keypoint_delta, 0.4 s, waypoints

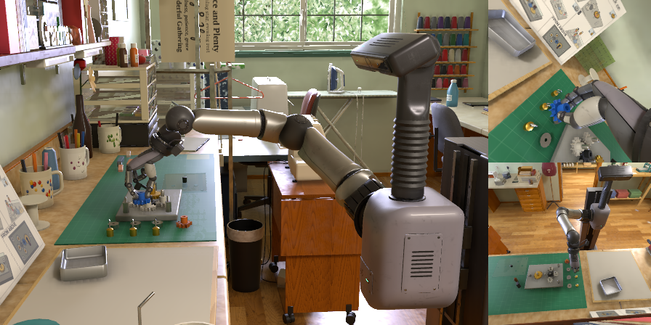R -249 390 1300, 0 100 0, -100 0 -6, 10, tips 13 28 104, 19 51 105, 5 49 106, -8 36 47. Base. Camera 496, 0 23 97, 100 0 0

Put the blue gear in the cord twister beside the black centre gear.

R499500499490500500510501501t500511496i499495499m500494497r500500500 B500387500
